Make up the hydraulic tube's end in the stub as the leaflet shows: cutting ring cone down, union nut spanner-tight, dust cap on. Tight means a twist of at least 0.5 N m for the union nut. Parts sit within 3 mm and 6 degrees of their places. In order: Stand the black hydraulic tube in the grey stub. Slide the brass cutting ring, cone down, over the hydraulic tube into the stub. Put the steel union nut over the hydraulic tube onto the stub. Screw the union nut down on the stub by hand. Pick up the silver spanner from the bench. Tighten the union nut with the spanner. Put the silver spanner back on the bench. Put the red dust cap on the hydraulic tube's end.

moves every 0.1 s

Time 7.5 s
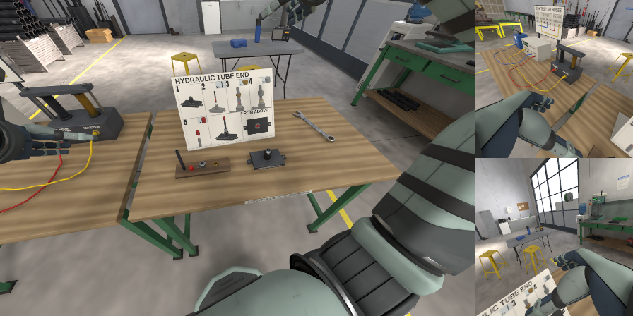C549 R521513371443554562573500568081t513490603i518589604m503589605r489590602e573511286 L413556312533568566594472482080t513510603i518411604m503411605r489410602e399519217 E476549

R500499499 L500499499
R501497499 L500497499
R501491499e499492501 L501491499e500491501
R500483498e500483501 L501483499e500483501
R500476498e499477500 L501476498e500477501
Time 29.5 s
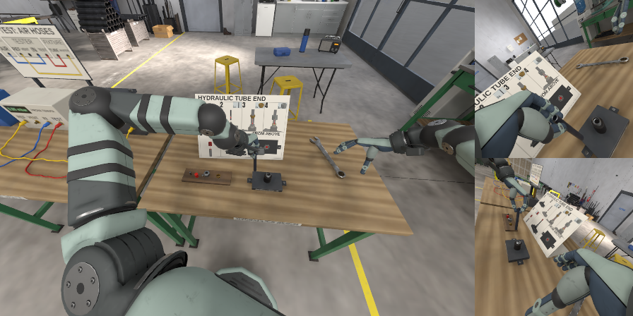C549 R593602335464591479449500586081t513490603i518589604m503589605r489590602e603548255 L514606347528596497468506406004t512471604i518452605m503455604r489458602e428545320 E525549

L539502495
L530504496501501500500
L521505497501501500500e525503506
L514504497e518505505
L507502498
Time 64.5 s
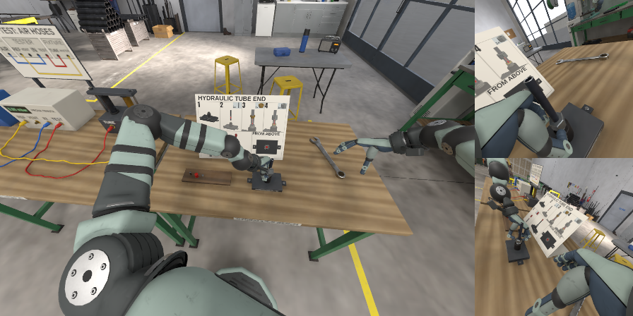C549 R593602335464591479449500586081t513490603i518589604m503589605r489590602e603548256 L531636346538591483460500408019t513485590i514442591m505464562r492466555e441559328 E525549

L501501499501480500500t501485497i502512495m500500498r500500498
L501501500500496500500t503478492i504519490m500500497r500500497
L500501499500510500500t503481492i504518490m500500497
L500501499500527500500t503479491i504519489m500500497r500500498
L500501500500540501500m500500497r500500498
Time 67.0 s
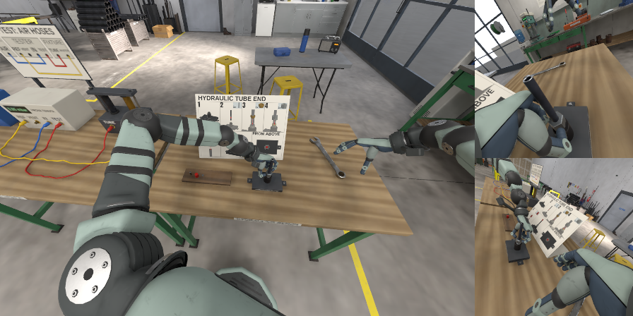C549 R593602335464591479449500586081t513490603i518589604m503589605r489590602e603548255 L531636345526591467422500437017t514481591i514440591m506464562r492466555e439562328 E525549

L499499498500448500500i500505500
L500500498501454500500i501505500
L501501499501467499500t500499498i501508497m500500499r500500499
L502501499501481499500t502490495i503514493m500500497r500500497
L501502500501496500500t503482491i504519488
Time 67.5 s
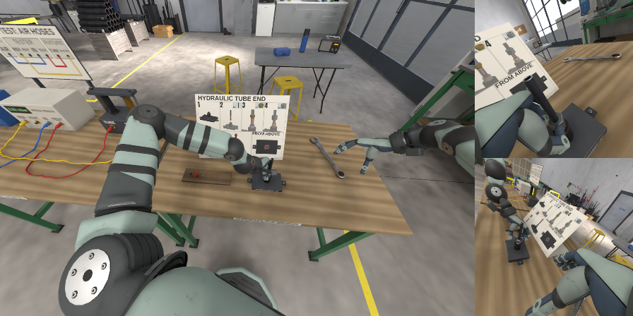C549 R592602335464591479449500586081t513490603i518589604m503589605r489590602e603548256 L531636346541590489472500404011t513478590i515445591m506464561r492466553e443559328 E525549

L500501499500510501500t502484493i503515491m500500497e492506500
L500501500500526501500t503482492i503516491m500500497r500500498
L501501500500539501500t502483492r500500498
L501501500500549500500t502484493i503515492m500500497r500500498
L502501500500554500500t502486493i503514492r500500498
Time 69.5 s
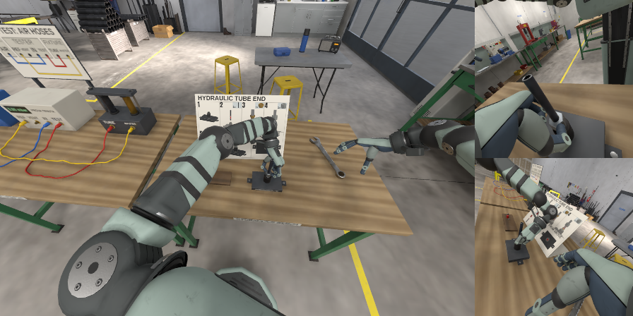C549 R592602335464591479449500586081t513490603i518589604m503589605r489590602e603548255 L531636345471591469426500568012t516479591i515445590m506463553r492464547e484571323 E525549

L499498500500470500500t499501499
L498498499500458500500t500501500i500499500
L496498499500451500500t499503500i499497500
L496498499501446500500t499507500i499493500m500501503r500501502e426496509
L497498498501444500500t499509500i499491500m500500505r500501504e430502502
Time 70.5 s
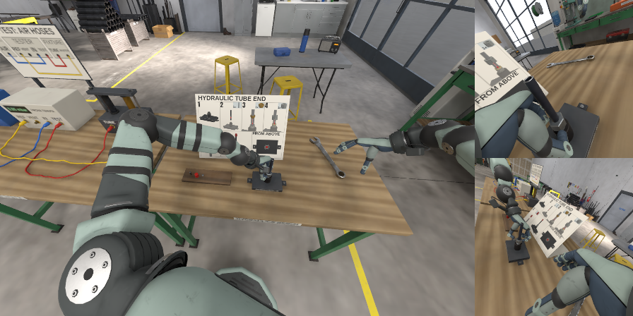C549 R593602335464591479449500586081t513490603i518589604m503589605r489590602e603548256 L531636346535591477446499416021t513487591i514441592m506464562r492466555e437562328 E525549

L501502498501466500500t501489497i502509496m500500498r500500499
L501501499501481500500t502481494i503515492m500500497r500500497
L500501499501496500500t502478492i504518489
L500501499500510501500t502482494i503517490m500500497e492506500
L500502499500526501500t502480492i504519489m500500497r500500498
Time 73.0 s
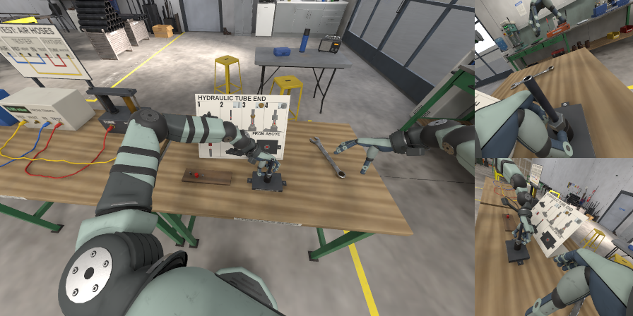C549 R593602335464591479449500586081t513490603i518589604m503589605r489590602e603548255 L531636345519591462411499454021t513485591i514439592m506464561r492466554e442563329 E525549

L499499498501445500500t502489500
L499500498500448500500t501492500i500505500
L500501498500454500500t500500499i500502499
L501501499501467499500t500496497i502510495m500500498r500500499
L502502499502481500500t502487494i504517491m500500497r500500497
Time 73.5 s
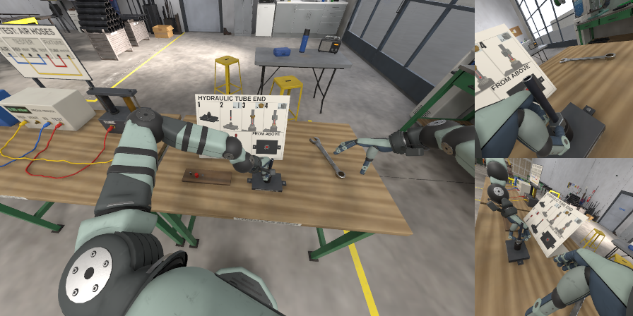C549 R593602335464591479449500586081t513490603i518589604m503589605r489590602e603548256 L531636346540591486466500406013t513479590i514443591m506464562r492466555e441562329 E525549

L501501499501496500500t503481492i504519489
L502501499500510500500i502518490m500500497
L503501500500526501500t504478491i501522488m500500497r500500498e485509499
L502501500500540501500t505478490r500500498
L503502500500550500500i502522487m500500497r500500498
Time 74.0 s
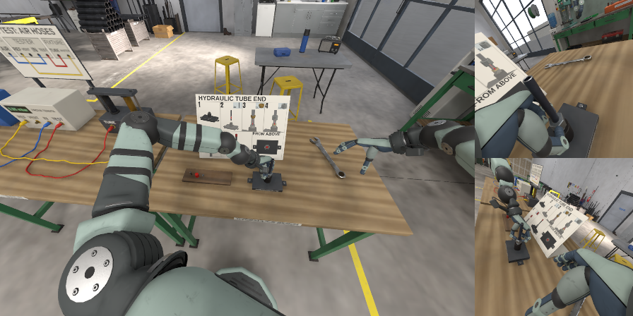C549 R593602335464591479449500586081t513490603i518589604m503589605r489590602e603548256 L532636346532591473436499423012t512479591i516444592m506464557r492466551e437564328 E525549

L503503499500555500500
L504503498501557500500t504480490i503520489m500500497r500500498
L504503497501558500500t504481491i503519490
L503503497500558500500t503482491i503518491m500499498r500499498
L503503496500556500500i503517491
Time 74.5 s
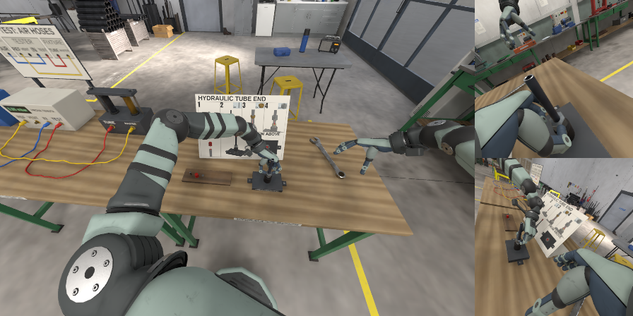C549 R593603335464591479449500586081t513490603i518589604m503589605r489590602e603548255 L531636346494591458401500514013t516480591i515445591m506463553r492465548e455563329 E525549

L502503495500553500500t501483492i503516492
L501502495500547500500m500499499r500499499
L500501494501535500500t499484492
L499501495501522500500i502515493
L498501495500512500500
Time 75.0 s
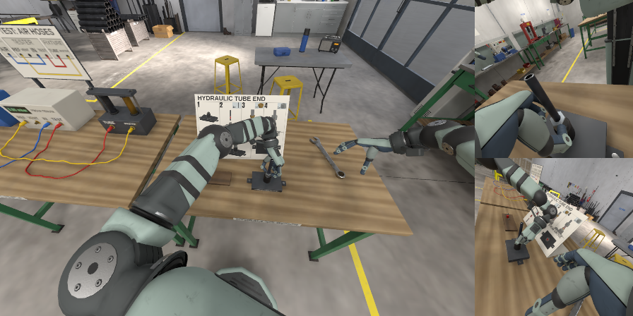C549 R592603335464591479449500586081t513490603i518589604m503589605r489590602e603548255 L531636345471591470427500569014t516480591i516445591m506462552r492464547e483570323 E525549

L498501496
Lt500485493
hold
Lt500489496i501511495
L498501495500504500500t500496499i500504499
L497501495t500501500i500499500
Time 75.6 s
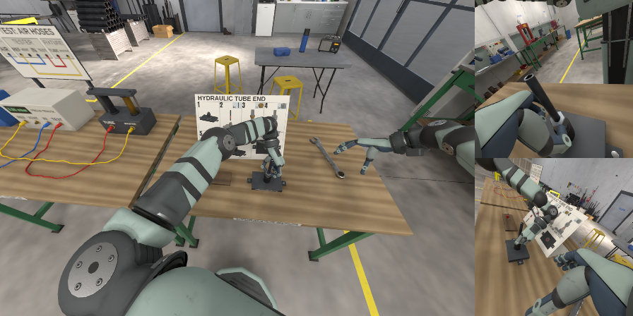C549 R592602335464591479449500586081t513490603i518589604m503589605r489590602e603548255 L531636345470591470429500571014t516480591i515445592m506462552r492464547e485572322 E525549

L497500496500496500500
L498498498500485500500t500501500
L497498499501472499500t500501500i500499500
L497499499501460499500t500503500i500497500
L496498499501452500500t499507499i499492500m500501503r500501502
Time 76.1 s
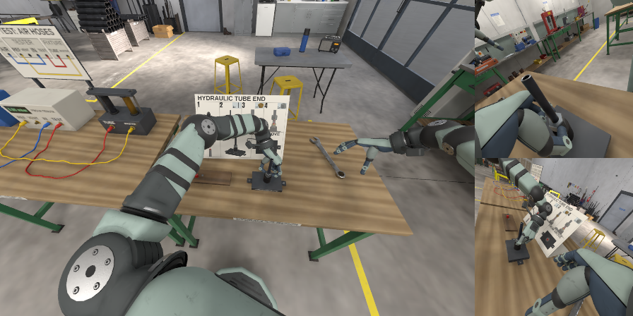C549 R592602335464591479449500586081t513490603i518589604m503589605r489590602e602548255 L530637345480591463412500548016t515482592i516443592m506462552r492464547e470564327 E525549

L496499499500447500500t499505499m500502506r500501504e427501509
L497499500500445499500t498502499i498495500m500502506r500501504
L497500500501444499500m500501506r500501505
L498499499501444500500m500500504r500501504
L498499497501445500500t500498500i500502500m500499503r500501504
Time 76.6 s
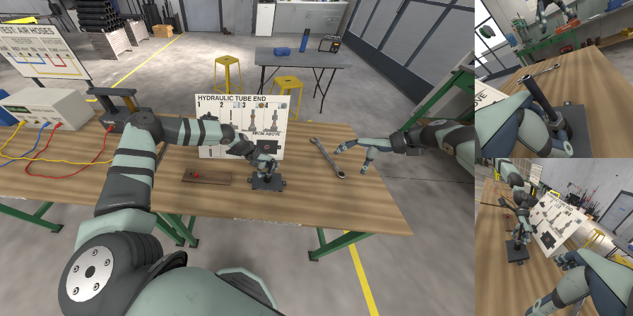C549 R593602335464591479449500586081t513490603i518589604m503589605r489590602e603548255 L531636345519591463412500453024t513486591i514435592m506464560r492466552e437564328 E525549

L499500497501447500500t501495500i501506500e499502500
L499501498500451500500t501492500
L500501498500456500500t501491500i501505500e536500506
L500501498501460500500t500497500i500501499
L500501498501464500500t500499499i501506497m500500499r500499499
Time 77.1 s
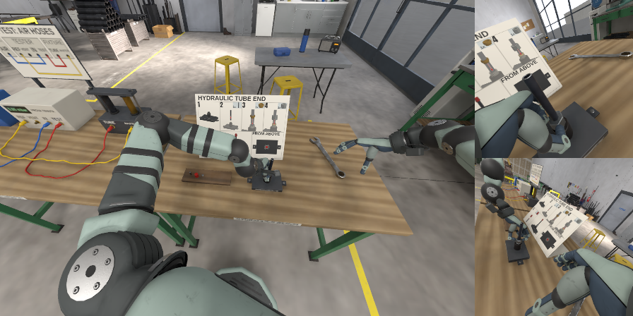C549 R593602335464591479449500586081t513490603i518589604m503589605r489590602e603548255 L531636345541591491481499402014t514478591i514441592m506463562r492467555e447564330 E525549

L501501499501473500500t500492496i502514493m500500497r500500498
L501501499501484501500t502483492i504520489r500500497e536493496
L500501499500498501500i504517491m500500497
L499502499500510501500t503480491i504520490m500500497r500500498
L499502499500524501500r500500498e468494501
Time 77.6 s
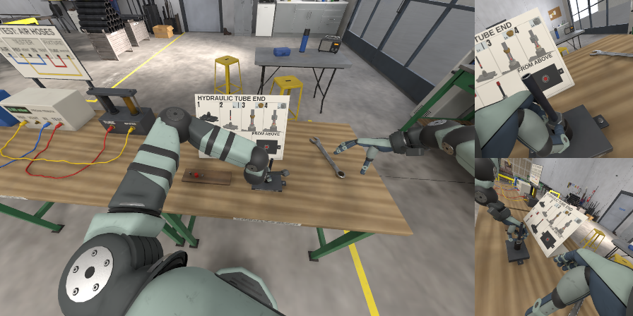C549 R592602335464591479449500586081t513490603i518589604m503589605r489590602e603548256 L531637346543590503507500400011t514477590i514444590m506463558r492466552e457561329 E525549

L500503500499535501500m500500497r500500498e460484497
L501503500499545501500r500500498e464480494
L502502500500551500500t502482491i504519490m500500498r500500498
L502502500501555500500t502484492i503518491m500500498r500500498
L503502499501557500500i503517492r500499498
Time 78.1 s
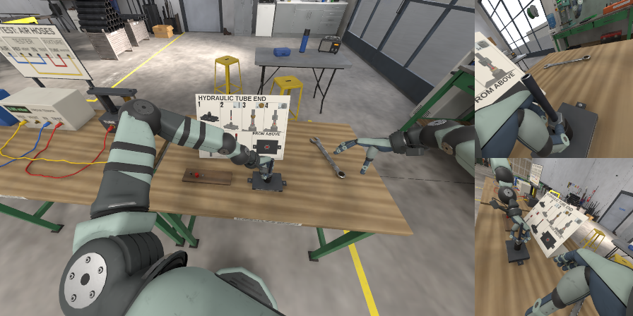C549 R593602335464591479449500586081t513490603i518589604m503589605r489590602e603548256 L532637346534591475442499419010t514477590i515445591m506463555r492466550e441555327 E525549

L503502498500558500500t502485493i503516492m500499498
L504501497500558500500t502487495i499514493
L504501496500558500500t503489496r500499499
L503501496501558500500t503491496i497512494
L502502496500554500500t502491496i501510495
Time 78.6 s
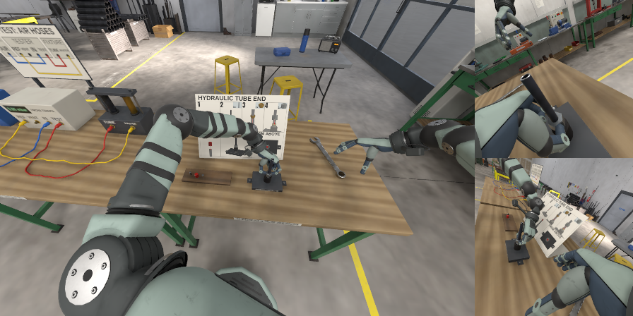C549 R593602335464591479450500586081t513490603i518589604m503589605r489590602e603548255 L531637345492591459402500518011t515478591i515446591m506462553r492465547e462560328 E525549

L502501496500550500500t501492496i502509496r499499499
L501501495500539500500i501508497
L500501495500526500500
L500500496500514500500t499492496
hold
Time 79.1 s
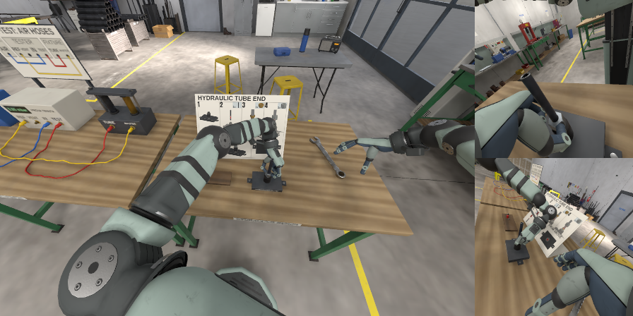C549 R592602335464591479449500586081t513490603i518589604m503589605r489590602e603548255 L531637345471591469427500568011t516478591i515446591m506462553r491464547e482572324 E525549

hold
hold
L499499498500500500500t500495498i501505498
Lt500499500i500501500
Lt500501500i500499500
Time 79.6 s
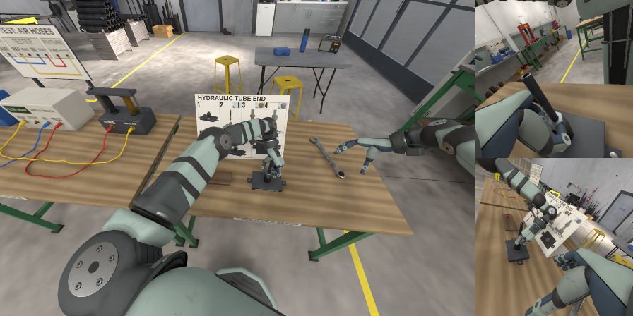C549 R592602335464591479449500586081t513490603i518589604m503589605r489590602e603548255 L531637345471591469428500569011t516478591i515446591m506462553r491464546e482572324 E525549

hold
Lt500501500i500499500
Lt500501500i500499500
Lt499504500i499496500
Lt498508500i499492500m500501504r500501503
L498499498500501500500t497508499i499492500m500502506r501502505
L498499497501503500500t498503499m500501507r501502506
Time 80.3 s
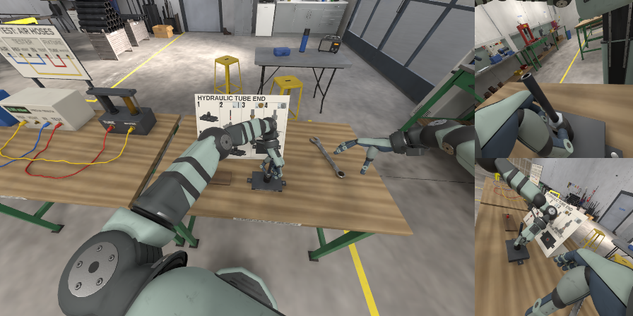C549 R592602335464591479449500586081t513490603i518589604m503589605r489590602e603548255 L531637345470591470429500570023t514487591i514438591m506463556r491465549e483572324 E525549

L497499497501502500500m500500505r500501505
L497497499500493500500m500500504r500500504
L497497501500481500500
L497497501500468500500
L496498500500457500500
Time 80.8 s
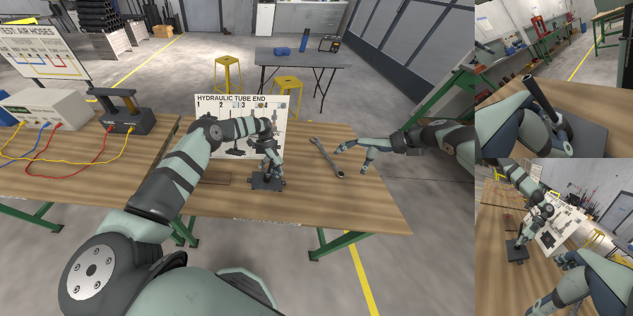C549 R592602335464591479449500586081t513490603i518589604m503589605r489590602e602548255 L530636345475591466418499557024t513487590i513436591m506464562r492466555e474565326 E525549

L496499500501449499500
L496499499501446499500e435485505
L497498499500444499500e440492500
L497499499500444500500t500498500i500502500
L498500498501444500500t501495500i501506500
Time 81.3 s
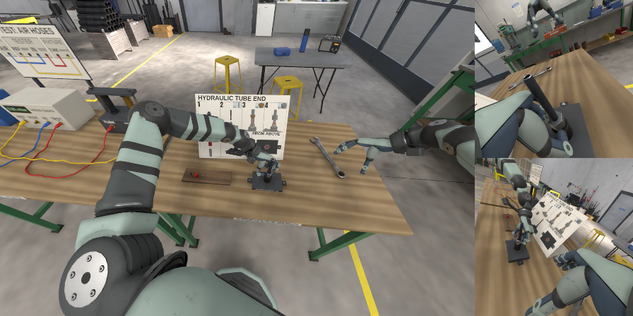C549 R593602335464591479449500586081t513490603i518589604m503589605r489590602e603548255 L531636345514591460406499466024t513486590i513436591m506464562r492466555e444556328 E525549

L499499497501445500500t501491500i501509500e488498498
L499500497501449500500t501491500i500505500
L499501498501456500500t500498500i500500499
L500501498501470500500t500499498i501505497m500500499r500500499
L501501499501484500500t501492496i503513494m500500498r500500498
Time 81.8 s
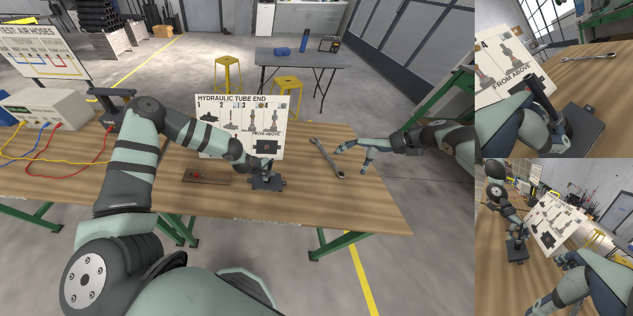C549 R592602335464591479449500586081t513490603i518589604m503589605r489590602e603548255 L531636345540591486468500405013t514478591i514441591m506464562r492466555e446553327 E525549

L500501500500499500500t502481491i504521489m500500497
L500501499500513500500t502482493i504519491m500500497r500500498
L500501499500529500500t502481492i503520490m500500497r500500498
L501501499500542501500m500500497r500500498
L501502499500552501500t502480490i504520489r500500498
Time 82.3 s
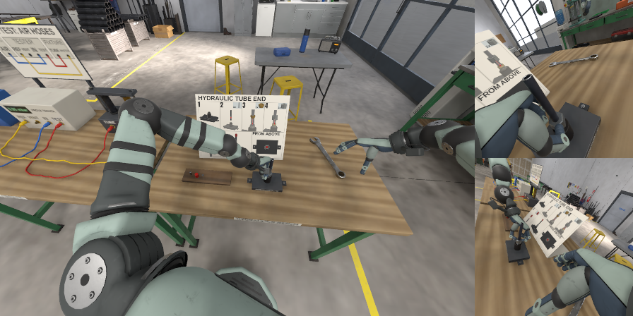C549 R593602335464591479449500586081t513490603i518589604m503589605r489590602e603548256 L531636346534591476442500418010t514477590i515445591m506464557r492466552e441554327 E525549

L502502499500557500500t503481490m500500497r500500498e511511504
L502502498500558500500t502483491i503518490r500500498
L502502497500558500500t502484492i503517491m500500498r500500498
L502502496500558500500t502485493i502516492m500499498r500499498
L502502495500557500500t502487494i502515493
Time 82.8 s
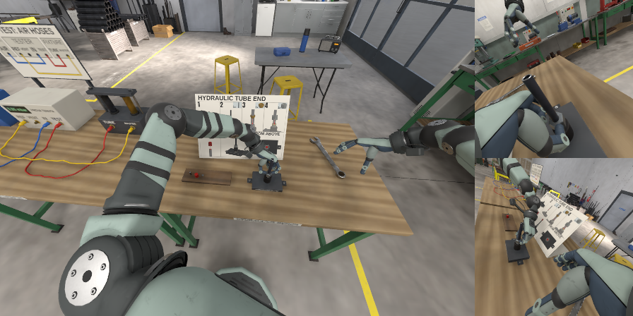C549 R592602335464591479449500586081t513490603i518589604m503589605r489590602e603548255 L531636345497591458400500507010t514477591i515445591m506464554r492465549e458559329 E525549

L501502495500553500500i502514494r500499499
L500502495500546500500t501491497i501509496
L499501495500533500500t500498499i500502499
L499501495500518500500t499500500i500499500m500500501r500501501
L499499497500502500500t500501500
